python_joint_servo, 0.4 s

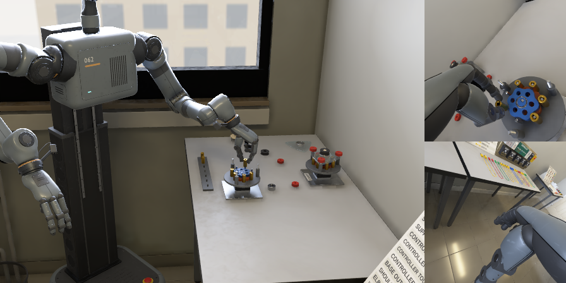R joints -10 117 -38 124 6 -14 103, 443 -405 158, 0 0 -100, 100 0 0, 96, tips 17 -13 122, 29 106 123, 6 107 125, -18 107 121. L joints -4 32 -15 117 0 -82 56, 505 334 116, -1 0 -100, -84 -54 1, 2, tips 17 -32 124, 24 -57 125, 6 -44 69, -13 -42 62. Torso joints 739. Base. Camera 1541 -895 883, -64 65 -40, 71 71 1
right.servo_j([-0.173, 2.034, -0.666, 2.167, 0.107, -0.252, 1.790])
right.gripper.move(0.096)
right.move_thumb(0.017, -0.013, 0.122)
right.move_index(0.029, 0.106, 0.123)
right.move_middle(0.006, 0.107, 0.125)
right.move_ring(-0.018, 0.107, 0.121)
left.servo_j([-0.062, 0.564, -0.256, 2.042, -0.001, -1.434, 0.985])
left.gripper.move(0.002)
left.move_thumb(0.017, -0.032, 0.124)
left.move_index(0.024, -0.057, 0.125)
left.move_middle(0.006, -0.044, 0.069)
left.move_ring(-0.013, -0.042, 0.062)
torso.move(0.739)
base.move(0.000, 0.000, 0.000)

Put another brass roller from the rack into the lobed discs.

right.servo_j([-0.172, 2.034, -0.667, 2.167, 0.105, -0.251, 1.791])
right.move_index(0.029, 0.106, 0.124)
left.servo_j([-0.068, 0.558, -0.265, 2.021, -0.014, -1.409, 0.992])
left.gripper.move(0.000)
left.move_thumb(0.018, -0.036, 0.123)
left.move_index(0.024, -0.053, 0.124)
